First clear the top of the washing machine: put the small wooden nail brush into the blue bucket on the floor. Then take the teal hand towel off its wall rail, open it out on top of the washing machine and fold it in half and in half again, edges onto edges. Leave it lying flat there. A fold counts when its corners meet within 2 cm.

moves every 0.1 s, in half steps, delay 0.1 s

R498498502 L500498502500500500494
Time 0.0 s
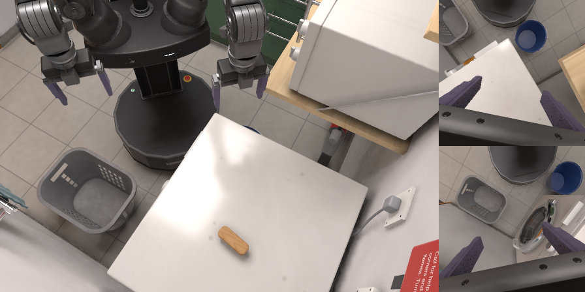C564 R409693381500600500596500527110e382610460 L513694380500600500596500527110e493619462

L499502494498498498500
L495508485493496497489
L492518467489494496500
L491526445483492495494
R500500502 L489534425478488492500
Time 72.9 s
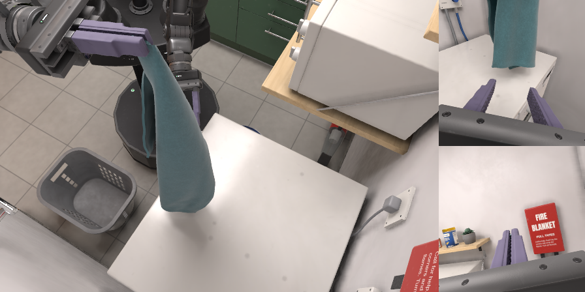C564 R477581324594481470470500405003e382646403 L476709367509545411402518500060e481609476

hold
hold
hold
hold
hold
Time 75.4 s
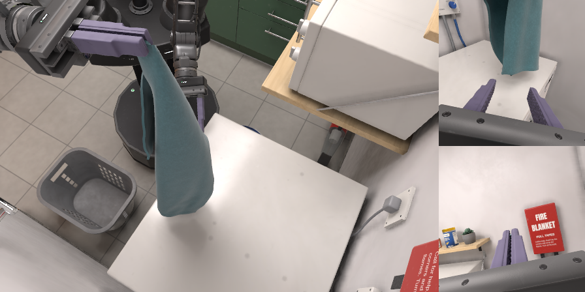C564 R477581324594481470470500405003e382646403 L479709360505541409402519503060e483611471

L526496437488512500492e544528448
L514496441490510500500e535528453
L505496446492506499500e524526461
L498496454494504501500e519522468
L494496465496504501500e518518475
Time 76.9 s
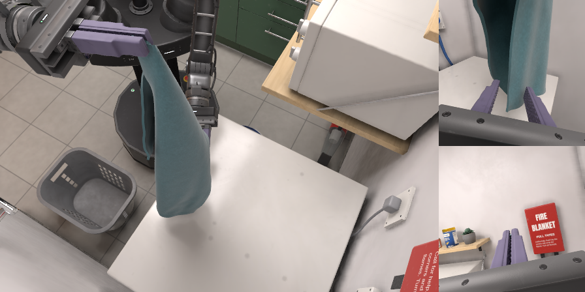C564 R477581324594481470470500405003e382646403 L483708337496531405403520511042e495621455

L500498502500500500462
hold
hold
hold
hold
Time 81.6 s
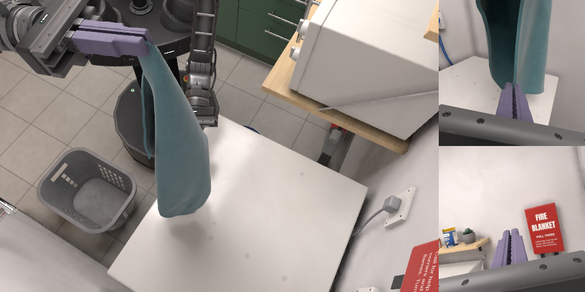C564 R477581324594481470470500405003e382646403 L483708337496531405403520511003e495621455

hold
hold
hold
hold
hold
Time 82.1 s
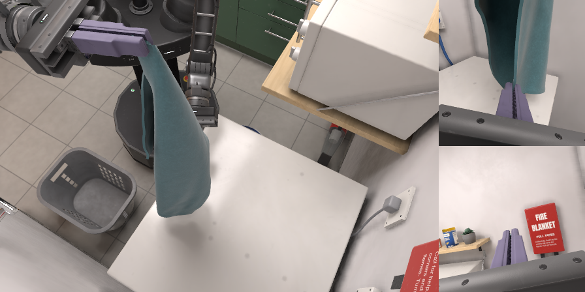C564 R477581324594481470470500405003e382646403 L483708337496531405403520511003e495621455

hold
hold
hold
hold
hold
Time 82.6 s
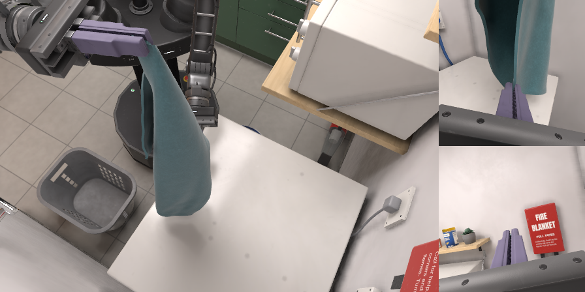C564 R477581324594481470470500405003e382646403 L483708337496531405403520511003e495621455

hold
hold
hold
hold
hold
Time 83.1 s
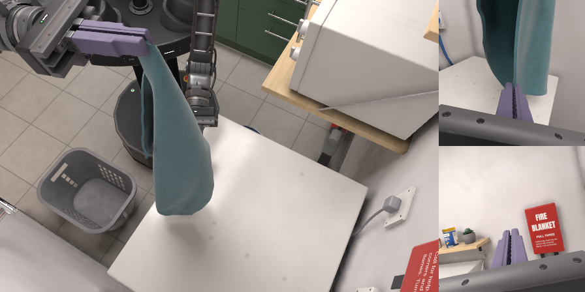C564 R477581324594481470470500405003e382646403 L483708337496531405403520511003e495621455

hold
hold
R505498503500502500500 L495498505500498500500
R508500501500506500500 L490496510e503498504
R514500500500512500500 L484492515502494502500e504496510
R522500496500516500500 L478488516505492503500
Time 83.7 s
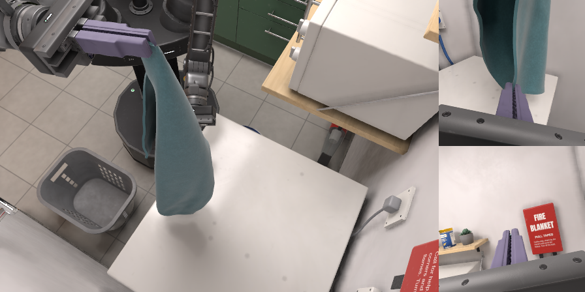C564 R478581323592481467466500406003e382646403 L482708338497531405402520509003e495621455

R526500496500520500500 L469486520505490503500
R530504495500524502500 L465486522505490505500
R532504495500526502500 L466484524505488505500
R531504493500526500500 L466484524507488503500
R531504493502526500500 L466484526507488503500
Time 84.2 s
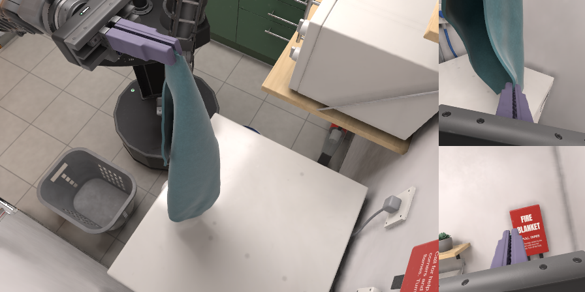C564 R486582321584482449448500415003e379641407 L473704344505536407401516501003e490617460

R527504493502526502500 L468484526505488505500
R519500495500524500500 L474484525505488505500
R513500494500520500500 L480482524507488505500
R509500492500516500500 L484482523507488505500
R505498495500516500500 L486482523505488505500
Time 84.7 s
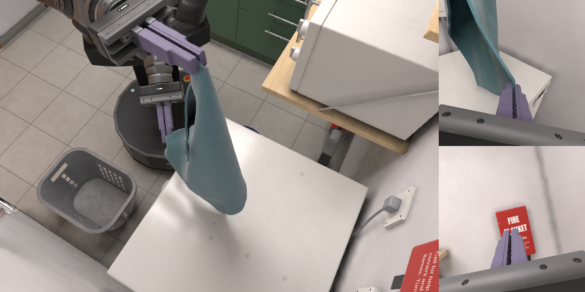C564 R493584318572483433432500427003e386626419 L465700350514542410401512490003e484613466

R503498495500514500500 L488482522505490503500
R501494496500514500500 L492482524505490503500
R501500492502514502500 L490480526505488505500
R501498492500516500500 L489478528505486507500
R500500490500518500500 L489476528507486507500
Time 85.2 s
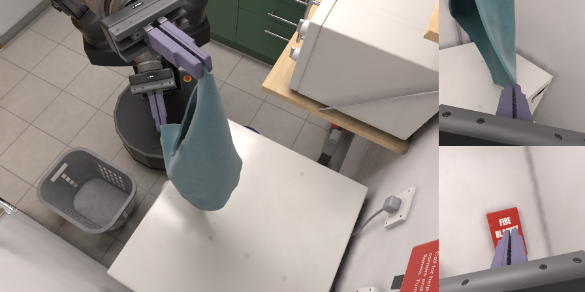C564 R494585316563483424423501436003e398619431 L462695357521547414402508481003e483611472

R503494493498518500500 L489476530507486507500
R503496495498516500500 L487476531507486507500
R501496496500514498500 L490482524505488505500
R499496496500510500500 L493490517505492503500
R500498498 L496494511
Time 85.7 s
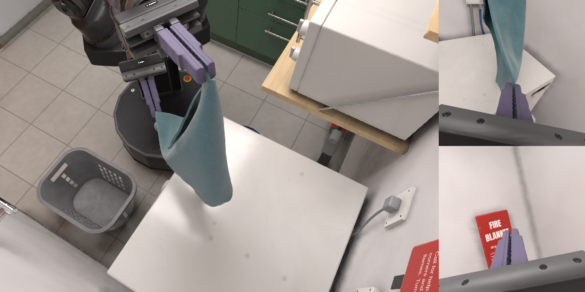C564 R495585315553483417416501446003e413619439 L459689364527554420405503469003e483609477

hold
R498500502500502500500
hold
hold
hold
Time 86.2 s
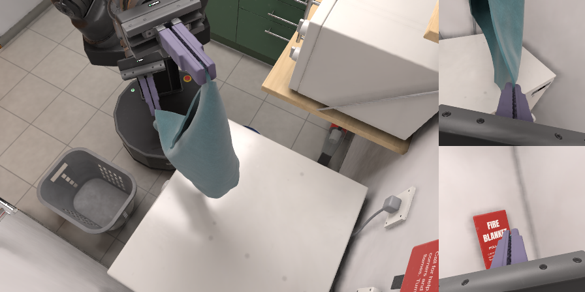C564 R495585315552483416415500448003e415620440 L459689365528554421405503469003e484609477

hold
hold
R496498501
hold
R498498502
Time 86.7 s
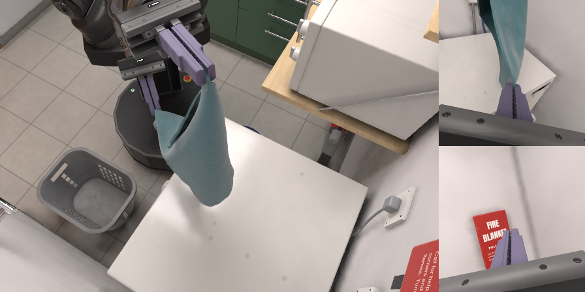C564 R495585314552483416415500448003e415620440 L459689365528554421405503469003e484609477

hold
hold
hold
hold
hold
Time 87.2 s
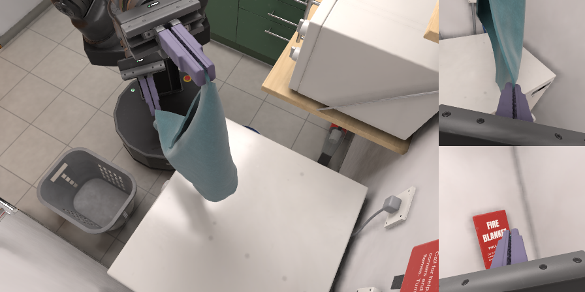C564 R495585314552483416415500448003e415620440 L459689365528554421405503469003e484609477

hold
hold
hold
hold
hold
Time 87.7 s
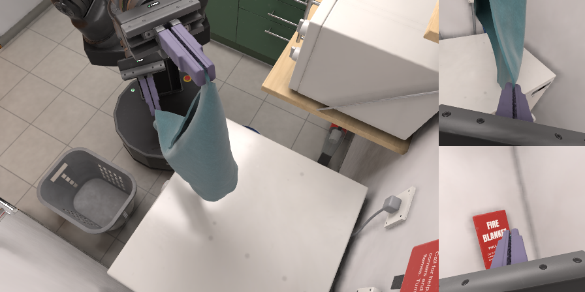C564 R495585314552483416415500448003e415620440 L459689365528554421405503469003e484609477

hold
hold
hold
hold
hold
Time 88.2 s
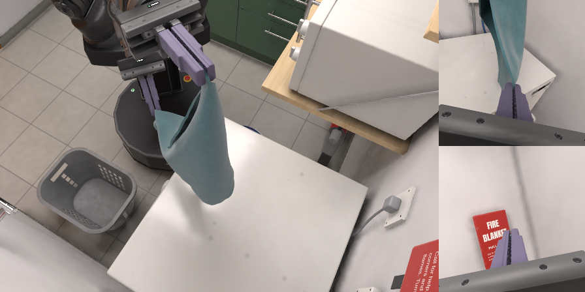C564 R495585314552483416415500448003e415620440 L459689365528554421405503469003e484609477

hold
hold
hold
hold
hold
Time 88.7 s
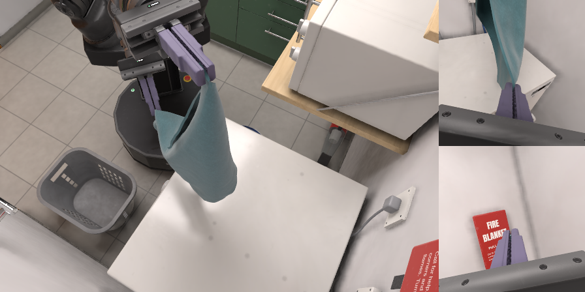C564 R495585314552483416415500448003e415620440 L459689365528554421405503469003e484609477

hold
hold
hold
hold
hold
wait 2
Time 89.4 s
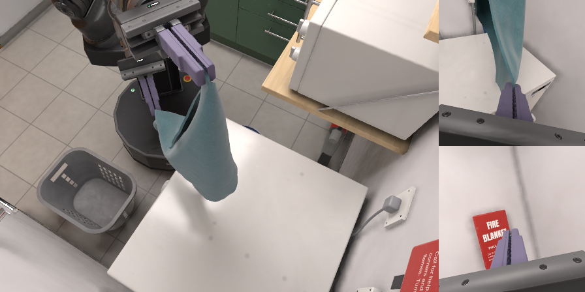C564 R495585314552483416415500448003e415620440 L459689365528554421405503469003e484609477

hold
hold
hold
hold
hold
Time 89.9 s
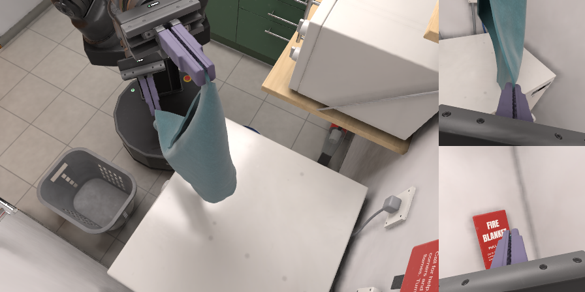C564 R495585314552483416415500448003e415620440 L459689365528554421405503469003e484609477

hold
hold
hold
R499496506 L501500494498502498500
R500494512 L506504485496504499500
R501492518 L512510474493508497500
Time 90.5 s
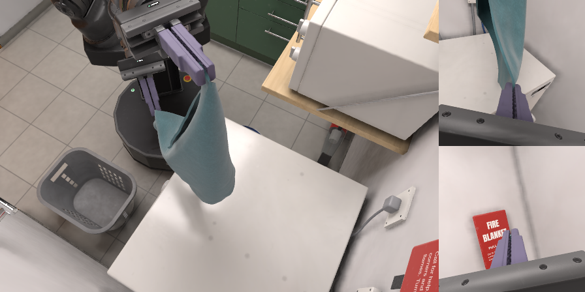C564 R495585314552483416415500448003e415620440 L459689364528554420405504469003e483609477

R502490522 L514514463491514495500e491504483
R501488528 L518518452487518494500
R501486532 L519522448486520492500
R504486534 L521524446486520492500
R503486532 L521524444485522493500
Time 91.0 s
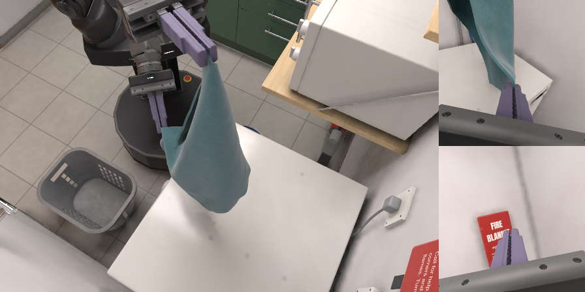C564 R496582321552483416415500447003e415617446 L464694352519545413402506481003e482611470

R503488532 L521524444485522493500
R503488532 L517520446487522494500
R505490532498500498500 L508514452489520496500
R511492529 L497506458489518496500
R517498526500498500500 L484496466491516497500
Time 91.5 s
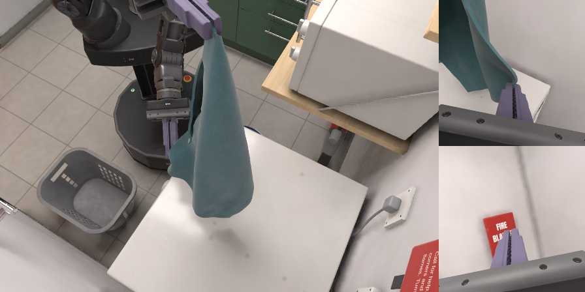C564 R497579329552482416415500447003e416615454 L469701336505534406401511499003e486618457

R518502521 L473488472494512499500
R521504519500496500500 L464482478496510499500
R523506518500494500500 L460480480496510499500
R523506518500494500500 L458478481496510501500
R526506520500494500500 L460478480498508500500
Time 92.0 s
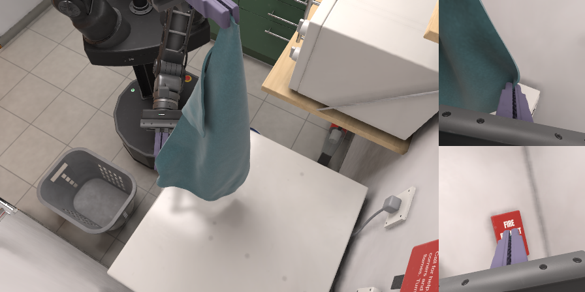C564 R503580334555482418417500444003e418615456 L461698328494529404401513510003e486621452

R526508520 L460478480498508500500
R523508518498496500500 L458478483496510501500e486504492
R521504517498496500500 L465480486496508501500e488504492
R519504515500496500500 L467484487498506500500e495506493
R512502512 L478488490498506500500e497506494
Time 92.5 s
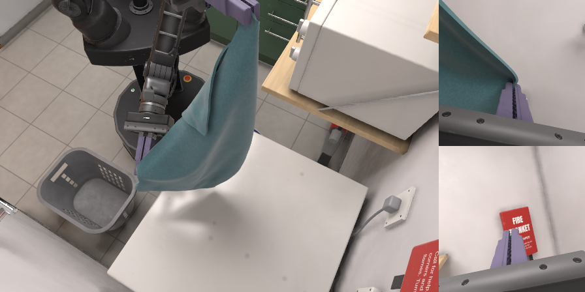C564 R510583339558482421420500441003e422616459 L451692323487526404402513517003e483622450

R505500507500498498500 L485492494e499504496
R503498506 L492494499
hold
hold
hold
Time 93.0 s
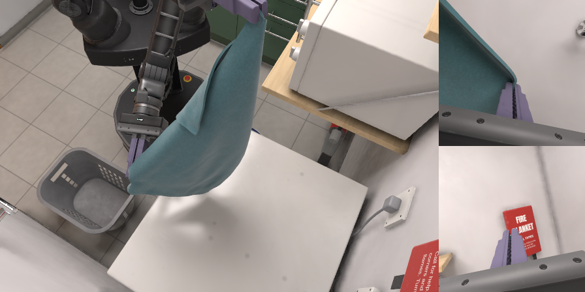C564 R512583340560482422420500439003e422617459 L447691321484525405403513519003e483623449

R498500498 L500498512502500500500
R498500490498498500500 L500498526504496499500
R499502482 L502498544506492501500
R497504472 L500500561508488501500
R498506466498496498500 L503500575511486502500
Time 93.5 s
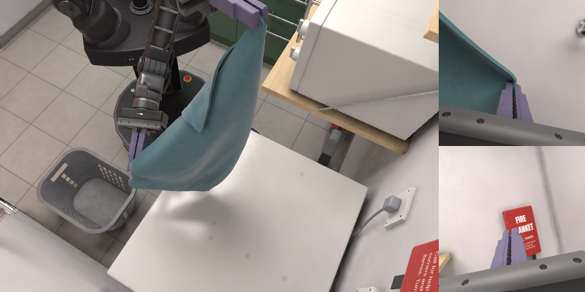C564 R512584337560482422421500439003e423618456 L448691326487528405402512517003e482620453

R497506460 L504500584513484502500
R497508458498496498500 L507500588513480502500
R493506459 L511500587513480502500e490472561
R483504460498500498500 L528502582513478504500
R475504464 L545504575513474506500
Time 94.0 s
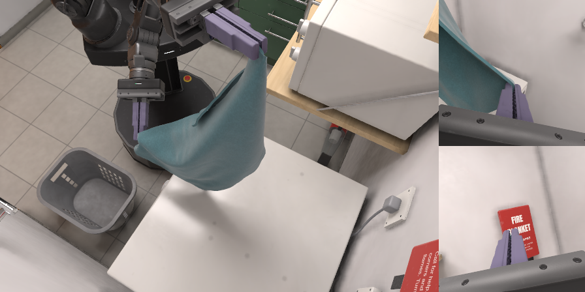C564 R512587325562480424422500437003e422621444 L450691349501538407400509503003e480611469

R468504469500504500500 L566508566513470506500
R458502471500506500500 L579510559511468506500
R453502472500508500500 L589510556512468508500
R451500474500508502500 L592508553512468508500
R449500474502508502500 L595506545512468508500
